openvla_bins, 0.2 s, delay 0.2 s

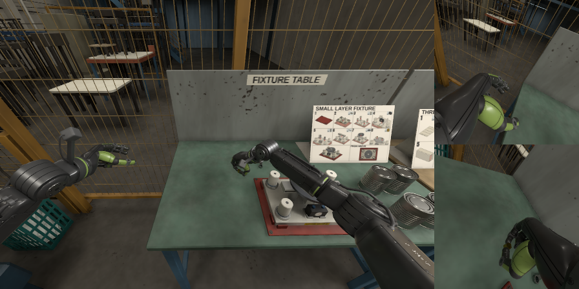R 103 131 735, 0 80 60, -60 -48 64, 1, tips 18 34 106, 19 58 107, 6 43 64, -10 41 57, -21 40 52. L -304 39 535, 61 14 78, 67 44 -60, 63, tips 15 -8 124, 24 -86 126, 6 -86 125, -10 -40 66, -21 -39 59. Base. Camera 583, 0 -80 -60

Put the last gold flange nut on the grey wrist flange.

128 128 128 128 128 128 0 128 128 128 128 128 128 128 128 128 128 128 128 128 128 128 128 128 128 128 128 128 169 128 128 128 128 128 128 128 128 128 128 128 128 128 128 128 128 128 128
